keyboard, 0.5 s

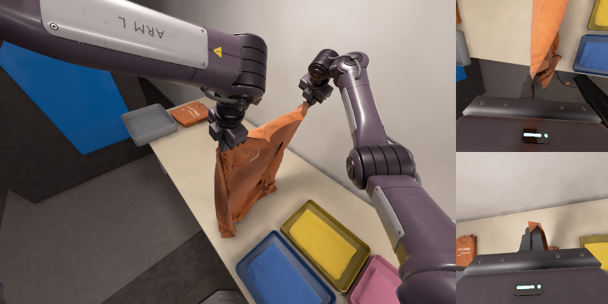R 348 342 640, 27 83 48, 59 25 -77, 3. L -16 341 359, -13 97 22, 58 26 -78, 3. Base. Head 0 45. Camera 846, 0 71 70, 100 0 0

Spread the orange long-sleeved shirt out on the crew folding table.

R> f1 L> x2
